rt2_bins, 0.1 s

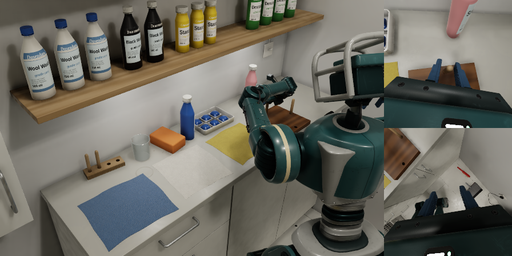R 340 -338 215, 35 0 -94, -1 -100 -1, 55. L 666 -32 81, 64 13 -75, 21 -98 1, 31. Base. Camera -704 632 916, 81 -17 -56, -20 -98 0

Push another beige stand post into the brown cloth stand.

0 128 128 128 128 128 128 127 128 128 131 128 128 128 184 128 128 128
